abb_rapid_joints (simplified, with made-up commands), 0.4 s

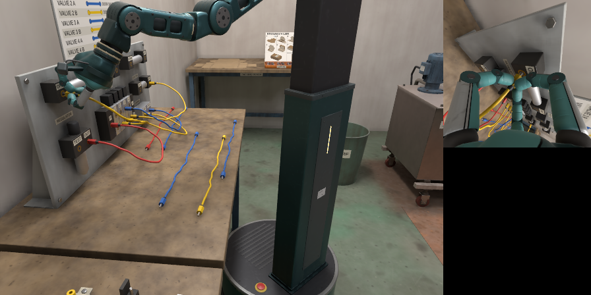R joints -95 58 41 -9 -65 93, 142 694 1100, 70 44 -56, 70 -34 62, 8, tips 0 -15 136, 4 2 130, -14 8 136. Torso joints 786. Base. Camera -689 864 1290, 71 -56 -42, -62 -78 -2
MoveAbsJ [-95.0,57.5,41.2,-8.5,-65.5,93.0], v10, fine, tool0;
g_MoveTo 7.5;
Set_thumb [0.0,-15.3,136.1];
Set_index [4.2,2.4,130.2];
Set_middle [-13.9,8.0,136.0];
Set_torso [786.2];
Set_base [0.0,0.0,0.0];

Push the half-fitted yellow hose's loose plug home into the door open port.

MoveAbsJ [-94.4,58.8,39.0,-8.3,-64.1,92.4], v30, fine, tool0;
g_MoveTo 0.0;
Set_thumb [0.0,-7.5,130.3];
Set_index [3.7,2.7,130.3];
Set_middle [-7.6,-0.1,131.0];
